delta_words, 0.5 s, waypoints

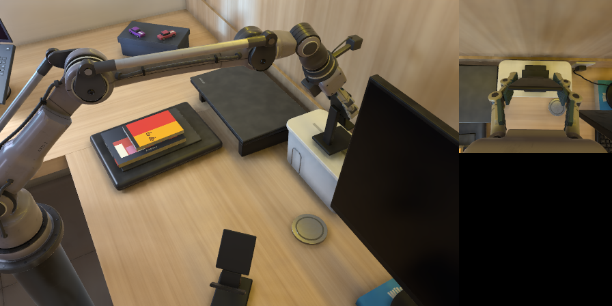R 262 558 727, 51 82 27, 46 0 -89, 69. Camera 839, 0 71 71, 100 -1 0

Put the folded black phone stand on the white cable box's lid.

R down 10 close 9
